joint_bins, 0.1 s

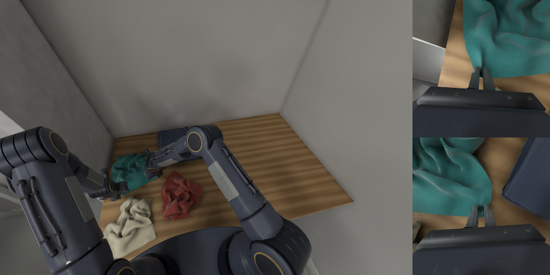R joints -27 82 12 70 -62 32 48, 532 167 817, 30 18 -94, 52 -86 0, 12. L joints 7 51 -24 112 -18 -8 9, 460 342 817, 34 7 -94, 20 -98 -1, 8. Torso joints 590. Base. Head -12 48. Camera 49 -15 1602, 65 -14 -74, -21 -98 0

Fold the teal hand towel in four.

127 128 128 128 128 128 129 14 127 129 128 128 129 128 128 6 128 128 128 128 128 128
